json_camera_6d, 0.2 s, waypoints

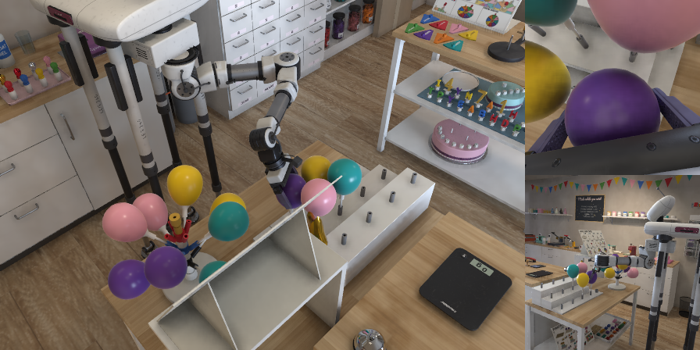R 98 56 1451, 44 73 52, -30 67 -68, 110. Base. Camera 2004, -5 -71 -70
{"arm": {"position": [0.098, 0.056, 1.451], "rotation": [0.848, -0.143, -0.510, -0.297, 0.669, -0.681], "gripper": 0.110}, "base": [0.000, 0.000, 0.000]}

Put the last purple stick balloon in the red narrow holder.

{"arm": {"position": [0.098, 0.056, 1.451], "rotation": [0.848, -0.143, -0.511, -0.297, 0.669, -0.681], "gripper": 0.104}, "base": [0.000, 0.000, 0.000]}
